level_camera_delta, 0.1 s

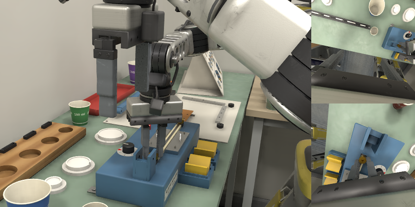R 8 355 722, 0 100 0, -96 0 -26, 21. L -34 149 477, 0 100 0, 31 0 95, 110. Base. Camera 1261, 1 32 95, 100 -4 0

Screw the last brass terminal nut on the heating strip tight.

R503500501500536500497 L500500500
